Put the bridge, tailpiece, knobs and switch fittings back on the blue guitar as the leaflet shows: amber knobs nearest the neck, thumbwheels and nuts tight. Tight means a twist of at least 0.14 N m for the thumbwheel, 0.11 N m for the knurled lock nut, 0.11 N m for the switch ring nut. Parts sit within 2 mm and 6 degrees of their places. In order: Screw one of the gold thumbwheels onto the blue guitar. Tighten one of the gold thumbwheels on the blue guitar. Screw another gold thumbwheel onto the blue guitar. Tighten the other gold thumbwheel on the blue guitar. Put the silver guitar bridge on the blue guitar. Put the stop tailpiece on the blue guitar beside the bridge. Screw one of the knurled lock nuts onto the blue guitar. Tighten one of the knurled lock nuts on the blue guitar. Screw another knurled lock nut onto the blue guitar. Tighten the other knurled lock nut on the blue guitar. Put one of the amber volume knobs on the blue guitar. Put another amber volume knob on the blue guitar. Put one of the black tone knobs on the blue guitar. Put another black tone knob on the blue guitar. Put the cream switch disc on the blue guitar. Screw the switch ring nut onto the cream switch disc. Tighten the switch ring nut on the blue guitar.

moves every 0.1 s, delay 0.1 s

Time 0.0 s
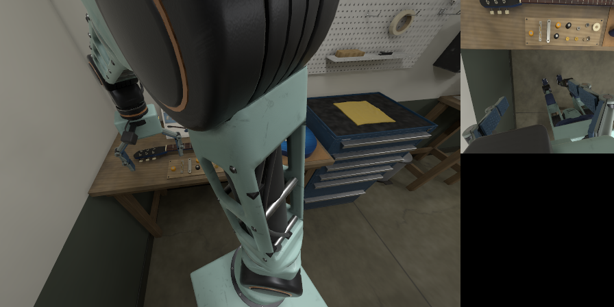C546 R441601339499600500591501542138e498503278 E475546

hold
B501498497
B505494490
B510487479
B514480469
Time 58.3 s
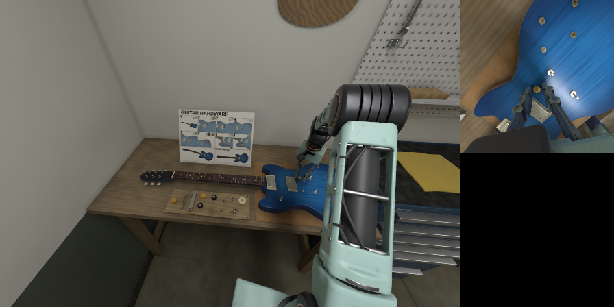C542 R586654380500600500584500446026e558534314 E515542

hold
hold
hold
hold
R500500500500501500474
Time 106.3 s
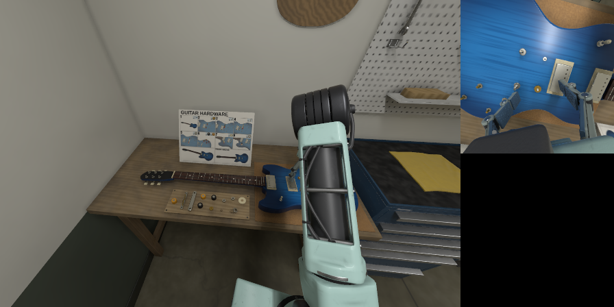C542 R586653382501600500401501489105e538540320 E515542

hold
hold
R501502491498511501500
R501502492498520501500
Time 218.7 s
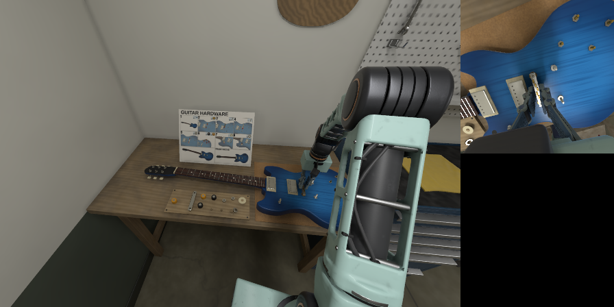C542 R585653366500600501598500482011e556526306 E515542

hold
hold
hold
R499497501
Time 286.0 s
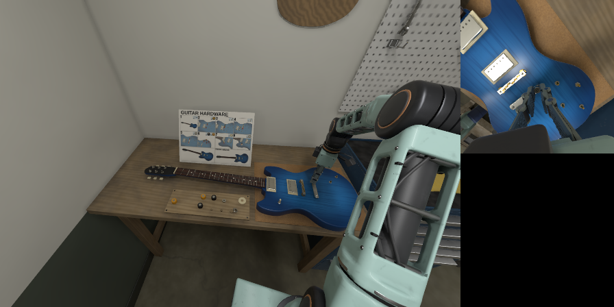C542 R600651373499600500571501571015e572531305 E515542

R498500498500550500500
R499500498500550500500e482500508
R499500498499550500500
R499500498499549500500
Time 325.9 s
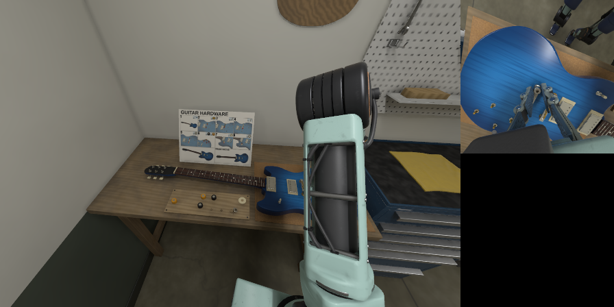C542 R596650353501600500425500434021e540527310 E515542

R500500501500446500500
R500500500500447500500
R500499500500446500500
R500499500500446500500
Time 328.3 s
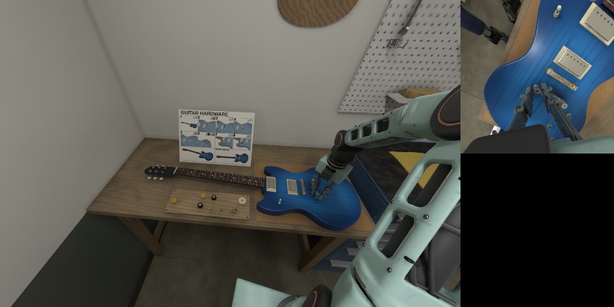C542 R596650353500600499430501571021e578523289 E515542

R500500501500488500500
R500501500500496500500
hold
R500500500500500500489
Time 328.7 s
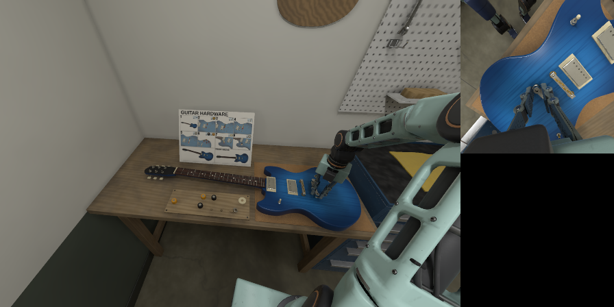C542 R596651353500600499422501562021e579523289 E515542

hold
hold
hold
hold
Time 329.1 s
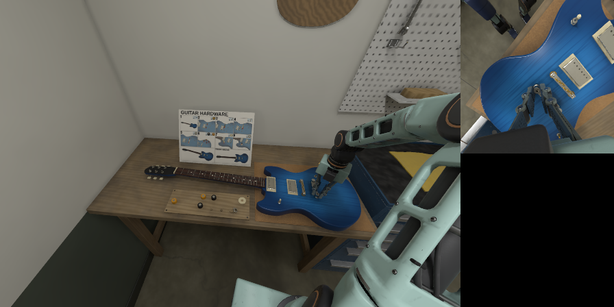C542 R596650353500600499422501562015e579523289 E515542

R499500500501501500495
R499500500501501500504
R499500500500500501500
hold
hold
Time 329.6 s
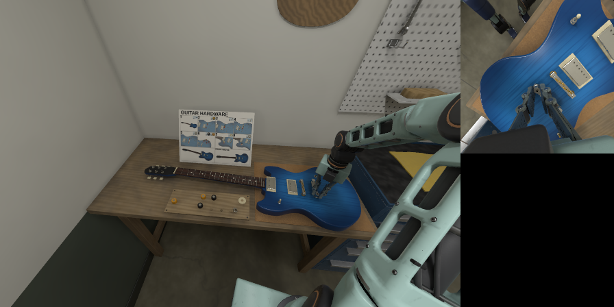C542 R596650353500600499422501563015e579523289 E515542

R500500500500508500500
R500500500500518500500
R500500500500531500500e488497506
R500500500500543500500
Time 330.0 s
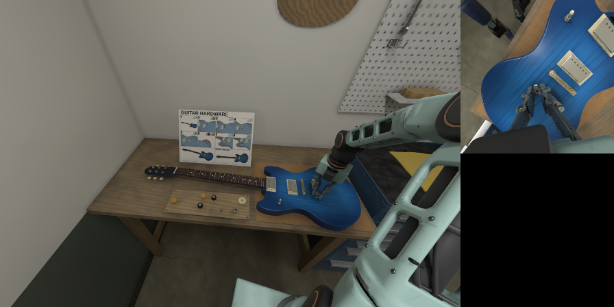C542 R596651353500600499436501577015e577522290 E515542

R500500500500548500500
R500500500500549500500
R500500500500550500500
R500500500500549500500
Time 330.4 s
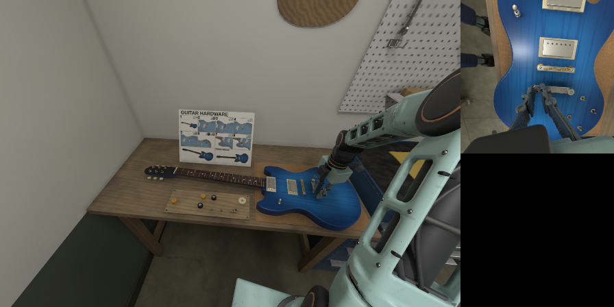C542 R596651353499600500502500600015e571521293 E515542

R500500500500551500500
R500500499499551500500
R500500499499550500500
R500500499500550500500
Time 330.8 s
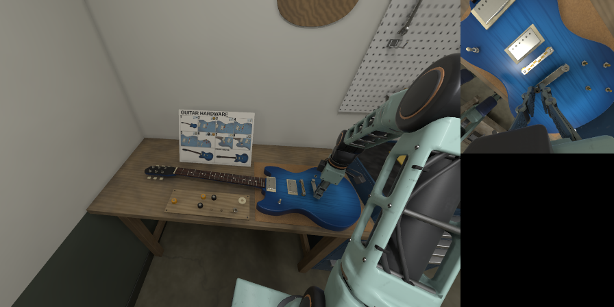C542 R596651352499600500570501571015e566521296 E515542

R500500500500550500500
R500500500499550500500
R500500500499550500500
R500499500500549500500
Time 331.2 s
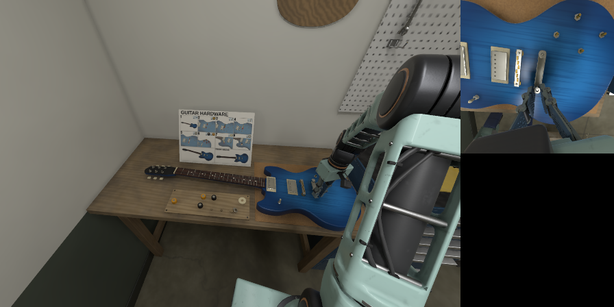C542 R596651352499600500600501503015e560521299 E515542

R500499499500549500500
R500499499500550500500
R500499499500549500500e483503509
R500499499499549500500
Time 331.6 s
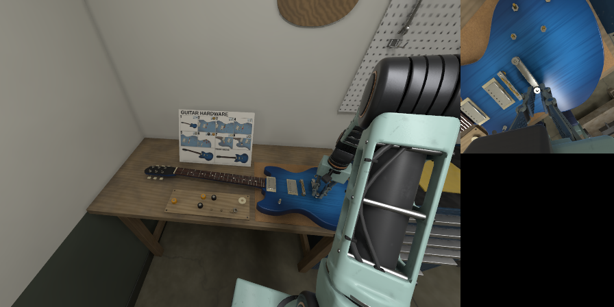C542 R596651353499600502575501434015e554522302 E515542

R500499499499550500500
R500499499499550499500
R500499499500550499500
R500499499500550500500
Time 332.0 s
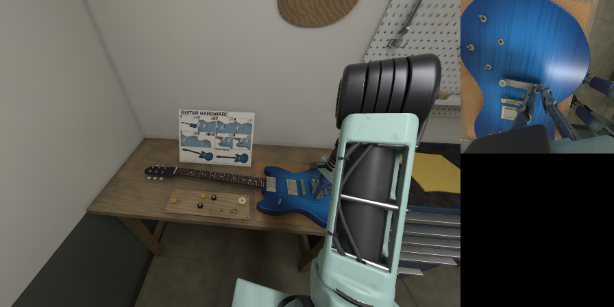C542 R595651353500600501510501401015e547524306 E515542

R500499499500550500500
R500499500499550500500
R500499500499549500500
R500499500499549500500
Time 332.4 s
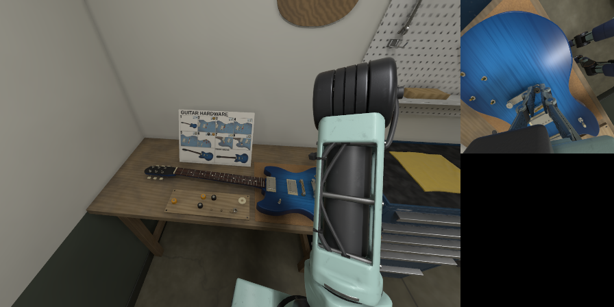C542 R596651353500600500439501421015e542527309 E515542

R500500500500550499500
R500500500500550499500
R500500500500549500500
R500499501499547500500
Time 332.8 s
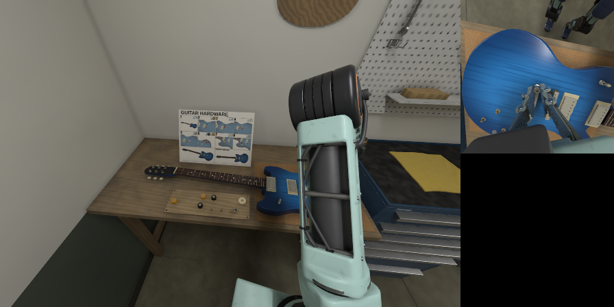C542 R596651353501600500401501483015e535531313 E515542

R500499501499537500500e486512509
R500499500500524500500
R500499500501512500500
hold
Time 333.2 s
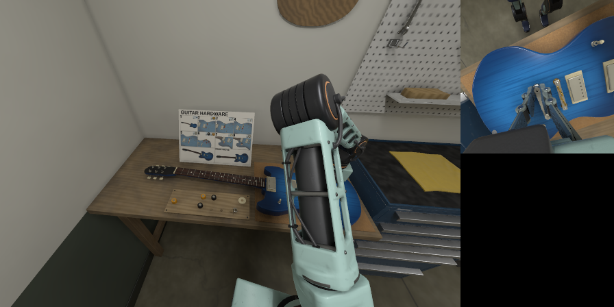C542 R596651353500600499405500532015e532534316 E515542

hold
hold
hold
R499499501
R499498501
hold
R499498501500500500500
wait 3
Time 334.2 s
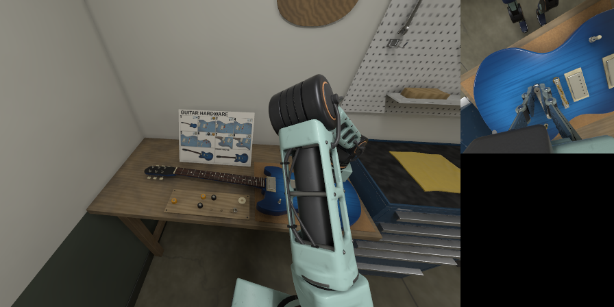C542 R596651353500600499405501532015e531534316 E515542

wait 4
R499498501500500500515
R499498501500500500507
hold
hold
R501501499500497500500
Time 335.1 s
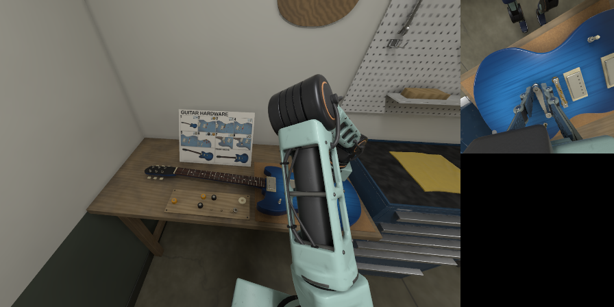C542 R596650354500600499405501532022e531534316 E515542

R501501498500489500500
R501500498500477500500
R500499499500462500500
R500500500500451500500
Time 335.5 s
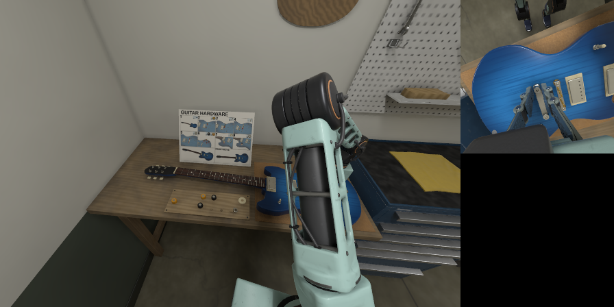C542 R596650353501600499400501507022e534531314 E515542

R501500500500447500500
R500500500500446500500
R500499499500446500500
R500499499500447500500
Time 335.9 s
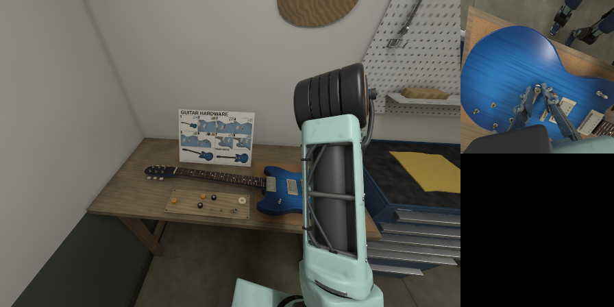C542 R596650353501600500425501434022e541527309 E515542

R500499500500446501500
R500500500500447500500
R500500500500447500500
R500500500500446500500e513496493
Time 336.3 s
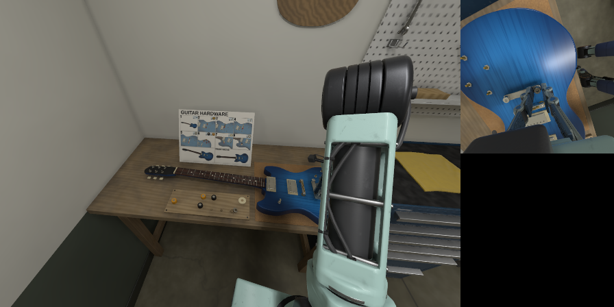C542 R596650353501600501495501400022e548523305 E515542

R501500500500446500500
R500500500500447500500
R500500500500446501500
R500500500500447501500
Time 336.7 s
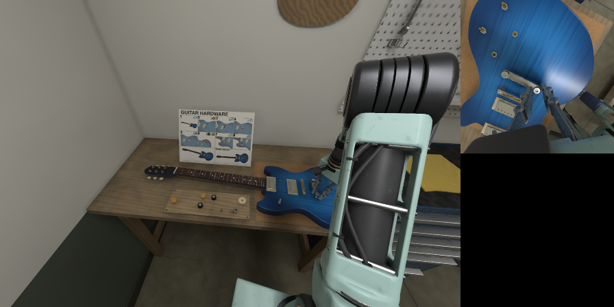C542 R596650353500600501570501428022e555522302 E515542

R500500500500447500500
R499500500500446500500
R500500499500446500500
R500500500500447500500
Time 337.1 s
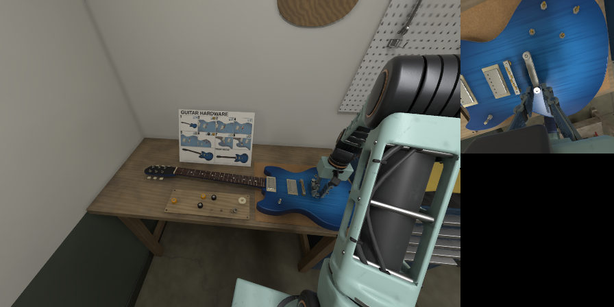C542 R596650353499600501600501501022e561521298 E515542

R500500500500447500500
R500500500500446500500
R500500500500447500500
R500500500500447500500
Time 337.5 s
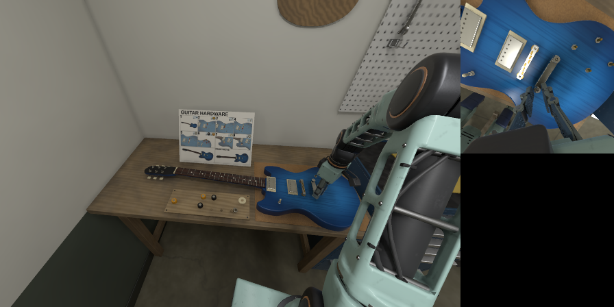C542 R596650352499600500569501573022e567521295 E515542

R500500500500446500500e512501494
R500500500500447501500
R500500500500447501500
R501500500500447500500
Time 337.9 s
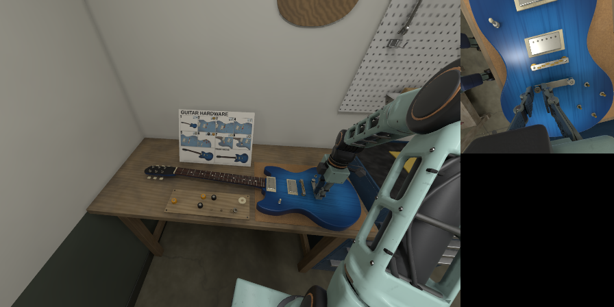C542 R596650353499600499495501600022e573521292 E515542

R500500500500447500500
R499501500500453500500
R500501500501467500500
R501500501500481500500
